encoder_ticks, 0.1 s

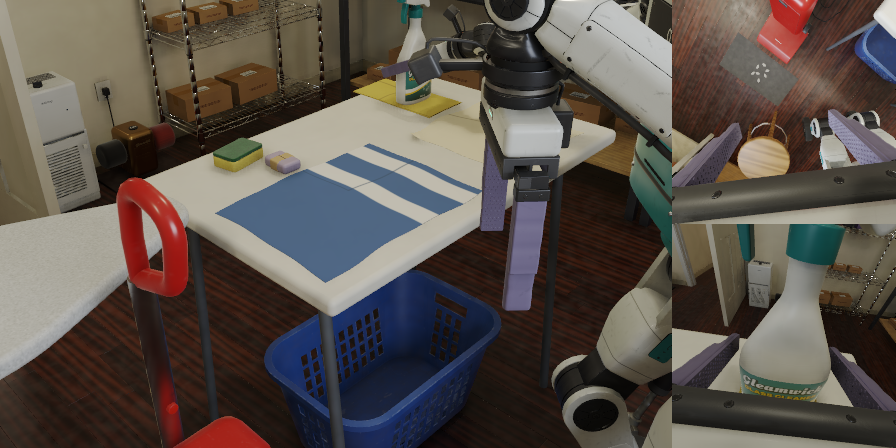R joints -27 65 23 76 -163 25 -121, 442 -819 87, 65 -63 -42, -70 -72 0, 128. L joints 100 62 -72 102 -79 115 -137, 419 336 282, 0 0 -100, 0 -100 0, 128. Torso joints 330. Camera 561 944 687, 3 -86 -51, -100 -2 -3
1740,2788,2315,2916,198,2333,674,128,3191,2754,1224,3207,1152,3356,491,128,330

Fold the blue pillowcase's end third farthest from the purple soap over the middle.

1685,2768,2374,2967,191,2356,670,128,3191,2755,1224,3208,1152,3356,491,128,330
